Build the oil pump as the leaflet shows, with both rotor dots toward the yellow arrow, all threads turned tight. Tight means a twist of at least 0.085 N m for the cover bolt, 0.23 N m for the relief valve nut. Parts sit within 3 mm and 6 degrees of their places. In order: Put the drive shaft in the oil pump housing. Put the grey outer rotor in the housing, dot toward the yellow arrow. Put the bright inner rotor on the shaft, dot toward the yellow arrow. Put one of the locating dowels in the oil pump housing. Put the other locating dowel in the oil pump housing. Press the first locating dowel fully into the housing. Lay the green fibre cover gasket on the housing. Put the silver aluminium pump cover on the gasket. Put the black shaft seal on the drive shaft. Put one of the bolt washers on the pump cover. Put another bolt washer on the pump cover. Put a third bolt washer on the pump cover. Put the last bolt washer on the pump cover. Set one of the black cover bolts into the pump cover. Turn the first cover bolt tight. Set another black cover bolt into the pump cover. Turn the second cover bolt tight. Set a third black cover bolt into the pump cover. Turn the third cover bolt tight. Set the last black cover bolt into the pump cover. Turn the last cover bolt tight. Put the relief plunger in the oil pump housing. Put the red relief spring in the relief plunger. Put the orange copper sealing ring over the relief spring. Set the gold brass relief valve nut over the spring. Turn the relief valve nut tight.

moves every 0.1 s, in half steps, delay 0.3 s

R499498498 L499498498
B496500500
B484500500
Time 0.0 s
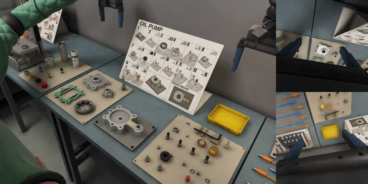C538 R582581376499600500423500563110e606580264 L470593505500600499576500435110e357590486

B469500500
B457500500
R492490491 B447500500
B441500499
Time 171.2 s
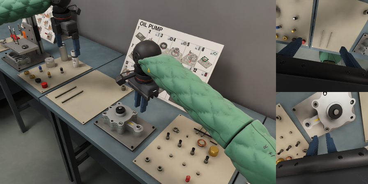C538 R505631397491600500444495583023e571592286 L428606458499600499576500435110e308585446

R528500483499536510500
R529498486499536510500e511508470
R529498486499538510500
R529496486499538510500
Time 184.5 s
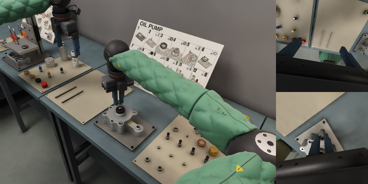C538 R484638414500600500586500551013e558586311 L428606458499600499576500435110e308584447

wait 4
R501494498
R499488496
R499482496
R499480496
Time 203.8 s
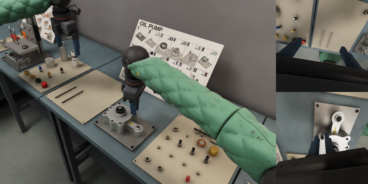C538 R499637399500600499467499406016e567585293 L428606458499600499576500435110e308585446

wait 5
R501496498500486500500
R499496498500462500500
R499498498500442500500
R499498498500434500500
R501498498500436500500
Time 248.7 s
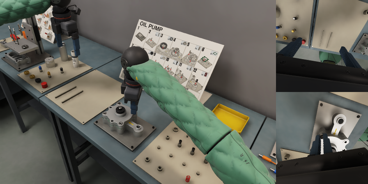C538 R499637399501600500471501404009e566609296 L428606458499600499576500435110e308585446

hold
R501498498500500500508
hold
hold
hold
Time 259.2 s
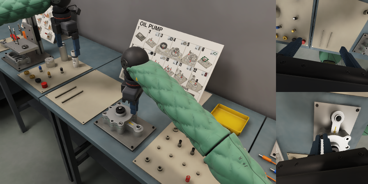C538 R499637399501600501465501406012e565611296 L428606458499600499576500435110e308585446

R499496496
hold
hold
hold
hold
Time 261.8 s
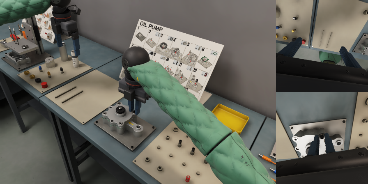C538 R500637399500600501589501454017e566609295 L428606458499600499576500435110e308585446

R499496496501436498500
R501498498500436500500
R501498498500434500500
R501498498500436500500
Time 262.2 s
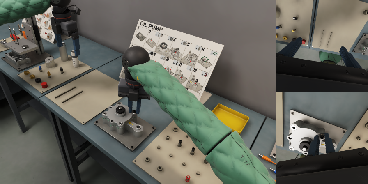C538 R500637400500600501600500499017e566609295 L428606458499600499576500435110e308585446

R501496498500436500500
R501496498500434500500
R499496496500436500500
R499498496500436500500
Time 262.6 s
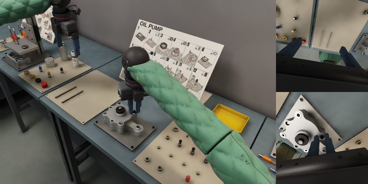C538 R500637400500600501589500545017e566608296 L428606458499600499576500435110e308585446

R501498498500436500500
R501496498500436500500
R501496498500450500500
R499496498500474500500
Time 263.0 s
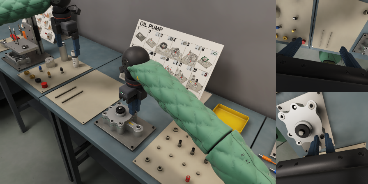C538 R499637400500600500560500580017e566608296 L428606458499600499576500435110e308585446

hold
hold
hold
R501498496
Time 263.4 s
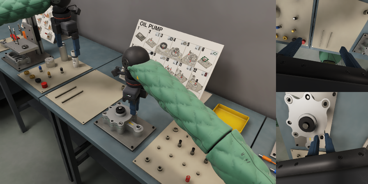C538 R499637401499600500534500594017e566607296 L428606458499600499576500435110e308585446

hold
hold
hold
R501498498500500500497
R501498498500500500497
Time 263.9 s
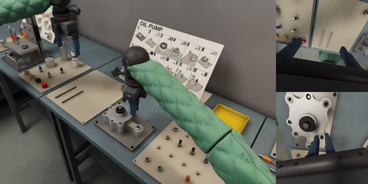C538 R499637400499600500535500594017e566607296 L428606458499600499576500435110e308585446

R499496498500500500497
R499496498
R499496498502500501497
R501498498
hold
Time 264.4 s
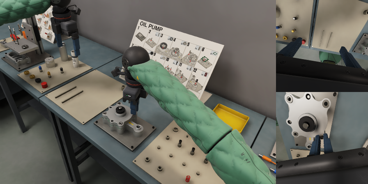C538 R499637401499600500535500594011e566607296 L428606458499600499576500435110e308585446

hold
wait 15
R501498498500514500500
R501498498500540500500
R501498498500558500500
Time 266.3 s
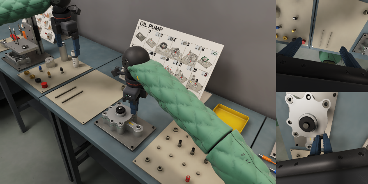C538 R499637401499600501535500594009e566607295 L428606458499600499576500435110e308585446

R499498496500550500500
R499496496500526500500
hold
hold
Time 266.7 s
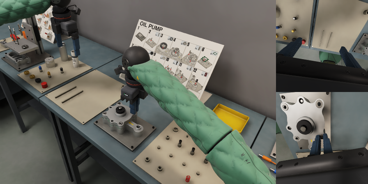C538 R499637401499600501560500580009e566608296 L428606458499600499576500435110e308585446

R499496498500498500508
hold
hold
R501498498500500500500
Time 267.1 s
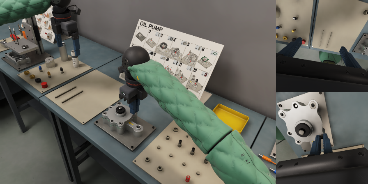C538 R499637401499600501565500576009e566608296 L428606458499600499576500435110e308585446

hold
R501498496
hold
hold
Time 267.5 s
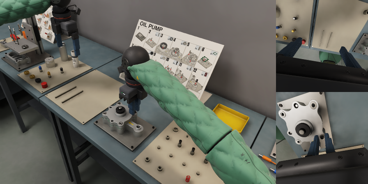C538 R499637401499600500565500576017e566608296 L428606458499600499576500435110e308585446

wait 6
R501496498500500500497
hold
R499498498
R499498498500500500497
R499498498500500500497
R501496498502500501497
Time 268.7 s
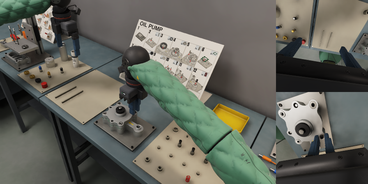C538 R499637400499600500565500576014e566608296 L428606458499600499576500435110e308585446

R501498498502500501497
hold
hold
hold
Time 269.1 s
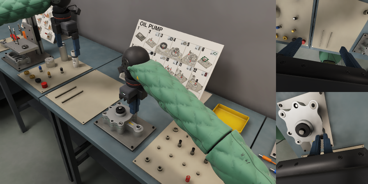C538 R499637401499600501565500576009e566608295 L428606458499600499576500435110e308585446

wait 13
R501496496500508500500
R501496496500520500500
R499496496500528500500
R499496496500532500500
R499496498500532500500
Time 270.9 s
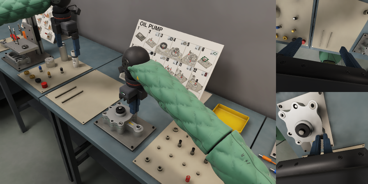C538 R499637401499600501569500572009e566608295 L428607458499600499576500435110e308585446

R499496498498534499500
R499496498498534499500
R499496498500532500500
R501496498502532501500
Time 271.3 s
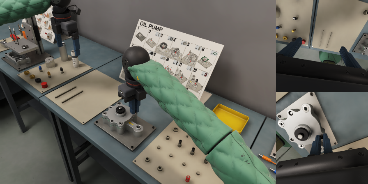C538 R500637401500600501584500554009e566608296 L428606458499600499576500435110e308585446

R501496496500532500500
R501496496500532500500
R501496498500532500500
R499496498500532500500
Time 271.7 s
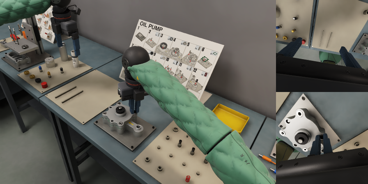C538 R500637400500600501594500534009e566609296 L428606458499600499576500435110e308585446

R499496498500534500500
R499496498500534500500
R501496498500532500500
R501496498500532500500
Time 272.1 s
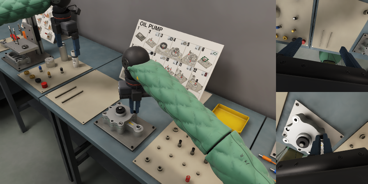C538 R500637400500600501599500511009e566609296 L428606458499600499576500435110e308585446

R501496498500532500500
R501496498500526500500
hold
hold
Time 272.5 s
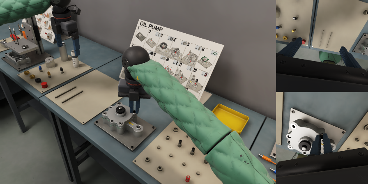C538 R500637400500600500599500488009e566609296 L428606458499600499576500435110e308585446

hold
R501496498500516500500
R501496498500548500500
R499496498500572500500
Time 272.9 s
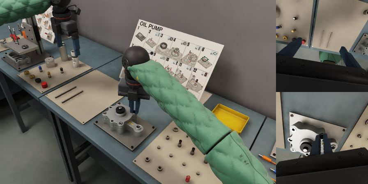C538 R500637400500600500598500482009e566609296 L428606458499600499576500435110e308585446

R499496498502580501500
R499496498500582500500
R501496498500582500500
R501498498500580500500
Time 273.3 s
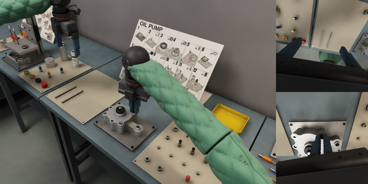C538 R500637399500600500582500443009e566610296 L428606458499600499576500435110e308585446

R501498498500582500500
R501498498500580500497
R499498498500582500500
R499498498500582500500
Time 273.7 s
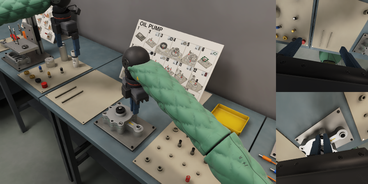C538 R500637399500600500537500407008e565611296 L428606458499600499576500435110e308585446

R499498498500582500500
R499498498500564500500
R499498498500534500500
hold
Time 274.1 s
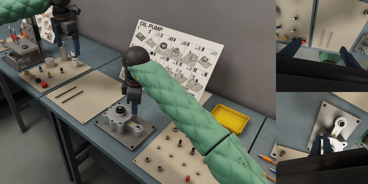C538 R500637398500600500479500402008e565612296 L428607458499600499576500435110e308585446

hold
R501498498500500500509
hold
hold
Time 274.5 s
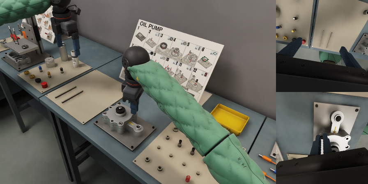C538 R499637398500600499465500406008e565613296 L428606458499600499576500435110e308585446

hold
hold
R499496496
hold
hold
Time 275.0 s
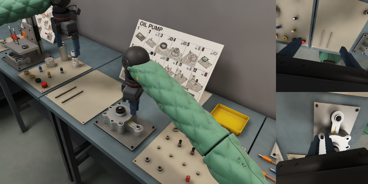C538 R499637399500600499465499406017e565613296 L428607458499600499576500435110e308585446

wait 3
R501498498500486500500
R501496498500462500500
R501496498502442501500
R499496498502436501500
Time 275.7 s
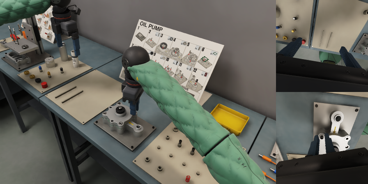C538 R499637398500600499465499406017e565613296 L428606458499600499576500435110e308585446

R499498498500434500500
R499498498500436500500
R501498498500436500500
R501496496500436500500
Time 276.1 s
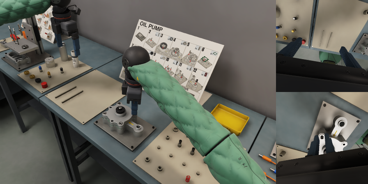C538 R500637399500600500505500400017e565612296 L428606458499600499576500435110e308585446

R501496496500434500500
R499496498502436501500
R499496498502436501500
R501496498502436501500
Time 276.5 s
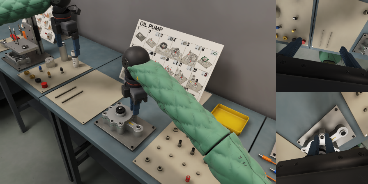C538 R500637399500600499549499413017e565611296 L428606458499600499576500435110e308585446

R501498498501436498500
R501498498501434498500
R499496498500434500500
R501496498500434500500
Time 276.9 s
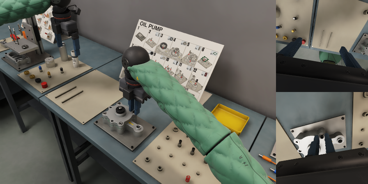C538 R500637399500600500583500444017e566610296 L428606458499600499576500435110e308585446

R501498498502434501500
R501498498502436501500
R499498496500436500500
R501496498500436500500
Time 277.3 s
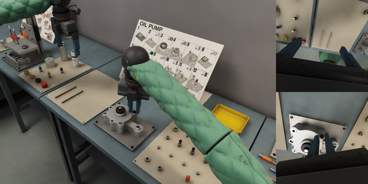C538 R500637400501600500599499487017e566610296 L428606458499600499576500435110e308585446

R501498498500436500500
R501498498500436500500
R499498496500434500500
R499496498500436500500
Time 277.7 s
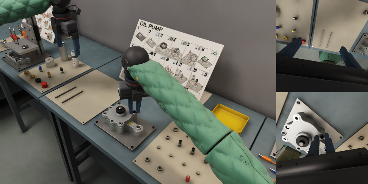C538 R500637400500600501594500533017e566609296 L428606458499600499576500435110e308585446

R501496498500436500500
R501496498502434501500
R501498496502436501500
R501498496500448500500
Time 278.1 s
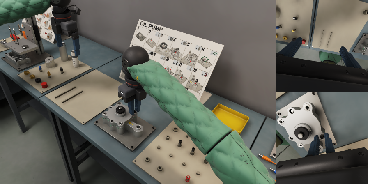C538 R499637401500600500569500572017e566608296 L428606458499600499576500435110e308585446

hold
R499496498500494500500
hold
R501496498
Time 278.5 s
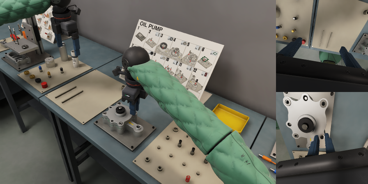C538 R499637401499600501536500593017e566608296 L428606458499600499576500435110e308585446

hold
R501498498
hold
hold
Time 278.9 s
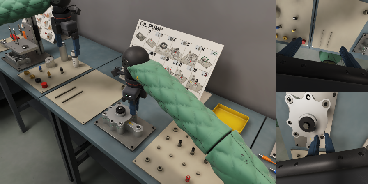C538 R499637401499600501535500593017e566608296 L428606458499600499576500435110e308585446

hold
R501496498500500500497
R501496498500500500497
hold
R499498498500500500497
hold
R499498496500500500497
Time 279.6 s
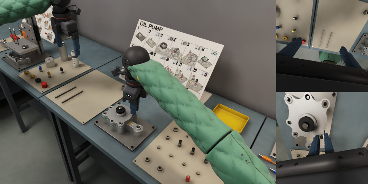C538 R499637401499600500536500593014e566608296 L428606458499600499576500435110e308585446

hold
R501498498
hold
R501498498502500501497
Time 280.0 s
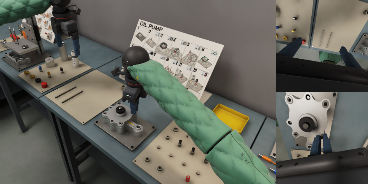C538 R499637401499600500536500593008e566608296 L428606458499600499576500435110e308585446

hold
hold
hold
hold
hold
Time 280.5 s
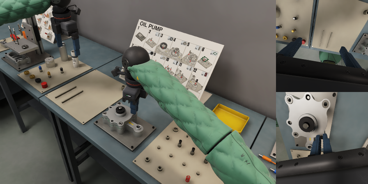C538 R499637401499600501536500593008e566608295 L428606458499600499576500435110e308585446

hold
hold
R501496498
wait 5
R501496496500518500500
R501496496500550500500
R501496498500574500500
R501496498500584500500
R499496498500584500500
R499496498500584500500
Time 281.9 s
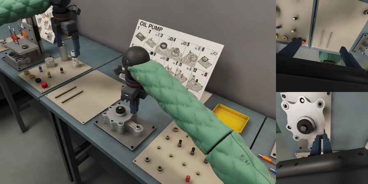C538 R499637401499600501561500579008e566609295 L428607458499600499576500435110e308585446

R501496498500584500500
R501496496500584500500
R501496496500584500500
R499496498500584500500
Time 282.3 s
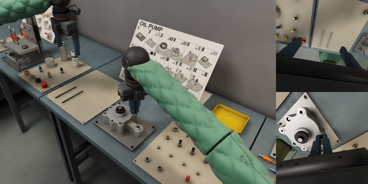C538 R500637400500600501595500531008e566610296 L428606458499600499576500435110e308585446

R499496498500586500500
R499496498499584502500
R499496498499584502500
R499496498500584500500
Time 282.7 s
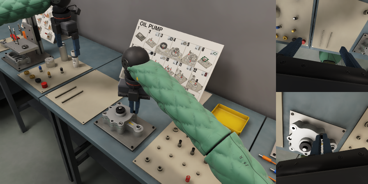C538 R500637400500600501596500472008e566611296 L428606458499600499576500435110e308585446

R499496498500582500500
R499496498500582500500
R501496496500584500500
R501496496499584502500
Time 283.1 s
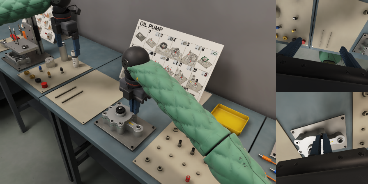C538 R500637399501600501563500423008e565612296 L428606458499600499576500435110e308585446

R501496496499584502500
R499496498500582500500
R499496498500584500500
R499496498500566500500
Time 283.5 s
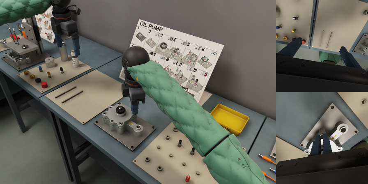C538 R500637399500600500509500400008e565613296 L428607458499600499576500435110e308585446

R501496498500532500500
R501496498500510500500
hold
hold
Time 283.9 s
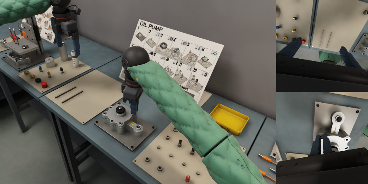C538 R499637398500600500465500406008e565614297 L428606458499600499576500435110e308585446

R501498498500500500509
hold
hold
hold
hold
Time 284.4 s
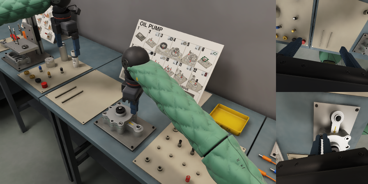C538 R499637398500600500464500407008e565614297 L428606458499600499576500435110e308585446

hold
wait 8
R499496496500486500500
R499496496500462500500
R501496498502442501500
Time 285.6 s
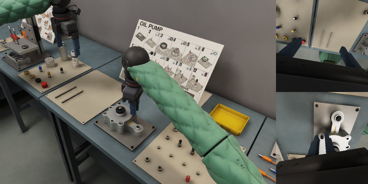C538 R499637399500600500464500407017e565614297 L428606458499600499576500435110e308585446

R501498498502436501500
R499498498500434500500
R499498498500434500500
R499496498500436500500
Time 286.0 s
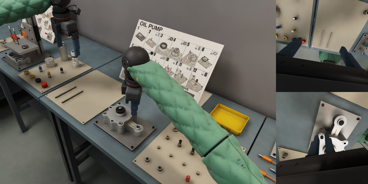C538 R500637399500600500498500400017e565614296 L428606458499600499576500435110e308585446

R501498498500436500500
R499498498502436501500
R499498498502436501500
R501496496500434500500
